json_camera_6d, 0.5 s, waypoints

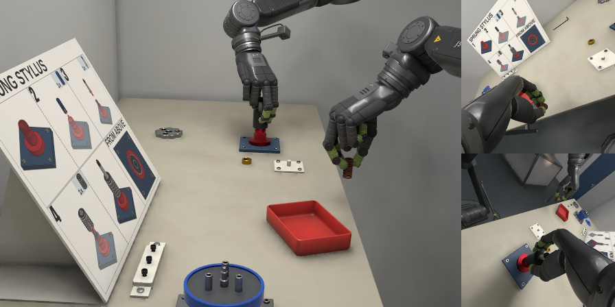R 69 -85 1329, -4 95 32, 37 31 -88, 26, tips 15 25 124, 24 65 125, 7 67 125, -10 43 55, -22 42 51. L 199 10 1013, -3 95 32, 99 -1 11, 8, tips 15 -34 124, 24 -56 125, 6 -58 125, -10 -43 56, -22 -42 51. Base. Camera 427, 3 -94 -33
{"right": {"position": [0.069, -0.085, 1.329], "rotation": [0.929, -0.083, 0.361, 0.368, 0.307, -0.878], "gripper": 0.026, "thumb": [0.015, 0.025, 0.124], "index": [0.024, 0.065, 0.125], "middle": [0.007, 0.067, 0.125], "ring": [-0.010, 0.043, 0.055], "little": [-0.022, 0.042, 0.051]}, "left": {"position": [0.199, 0.010, 1.013], "rotation": [-0.112, -0.326, 0.939, 0.993, -0.011, 0.114], "gripper": 0.008, "thumb": [0.015, -0.034, 0.124], "index": [0.024, -0.056, 0.125], "middle": [0.006, -0.058, 0.125], "ring": [-0.010, -0.043, 0.056], "little": [-0.022, -0.042, 0.051]}, "base": [0.000, 0.000, 0.000]}

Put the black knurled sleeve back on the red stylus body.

{"right": {"position": [0.069, -0.081, 1.332], "rotation": [0.941, -0.076, 0.329, 0.335, 0.311, -0.889], "gripper": 0.011, "thumb": [0.016, 0.043, 0.119], "index": [0.023, 0.058, 0.123], "middle": [0.006, 0.056, 0.120], "ring": [-0.010, 0.042, 0.056], "little": [-0.021, 0.042, 0.051]}, "left": {"position": [0.199, 0.010, 1.013], "rotation": [-0.112, -0.325, 0.939, 0.993, -0.011, 0.114], "gripper": 0.000, "thumb": [0.016, -0.042, 0.122], "index": [0.024, -0.054, 0.125], "middle": [0.006, -0.054, 0.123], "ring": [-0.010, -0.043, 0.057], "little": [-0.022, -0.042, 0.051]}, "base": [0.000, 0.000, 0.000]}
